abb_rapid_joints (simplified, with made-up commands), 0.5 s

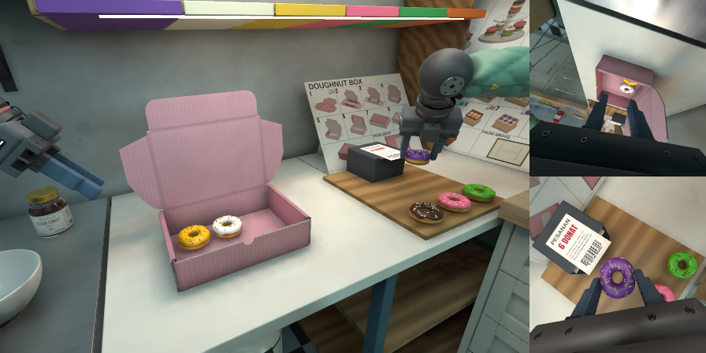R joints 115 81 -109 133 -110 96 -80, 594 -475 118, 28 -34 -90, -77 -63 0, 55. L joints 105 59 -99 109 132 -68 129, 705 196 184, -14 -63 -76, 99 -10 -10, 33. Torso joints 565. Base. Camera 246 169 354, 78 -47 -40, -53 -85 -4
T_ROB_R: MoveAbsJ [114.7,80.6,-109.2,132.6,-109.5,95.9,-79.5], v10, fine, tool0;
T_ROB_R: g_MoveTo 55.2;
T_ROB_L: MoveAbsJ [105.1,58.5,-98.8,108.5,132.5,-68.2,129.3], v10, fine, tool0;
T_ROB_L: g_MoveTo 33.3;
Set_torso [564.7];
Set_base [0.0,0.0,0.0];

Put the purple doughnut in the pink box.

T_ROB_R: MoveAbsJ [112.6,68.0,-108.2,131.9,-106.3,96.0,-68.4], v300, fine, tool0;
T_ROB_R: g_MoveTo 54.9;
T_ROB_L: MoveAbsJ [105.1,58.6,-98.8,108.6,132.4,-68.1,129.3], v10, fine, tool0;
